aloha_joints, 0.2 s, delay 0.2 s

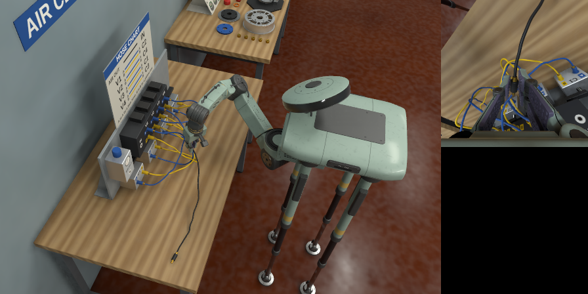R joints 42 115 -58 112 116 -113 118, 590 110 199, 16 -13 -98, 62 79 -1, 15. Torso joints 578. Base. Camera 216 1169 1528, 15 -63 -76, -96 -28 4
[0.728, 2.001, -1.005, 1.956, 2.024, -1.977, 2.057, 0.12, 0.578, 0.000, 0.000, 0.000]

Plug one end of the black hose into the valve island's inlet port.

[0.637, 1.977, -1.023, 1.816, 1.918, -1.982, 1.704, 0.00, 0.579, 0.000, 0.000, 0.000]
